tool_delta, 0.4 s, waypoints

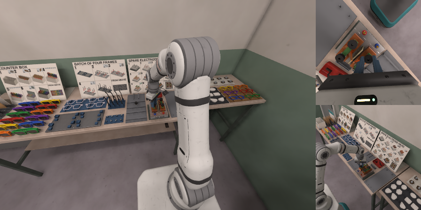R -28 522 536, 0 100 0, -51 0 -86, 23. Base. Camera 616, 0 70 71, 100 0 0

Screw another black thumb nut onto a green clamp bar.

R501501502499501604494
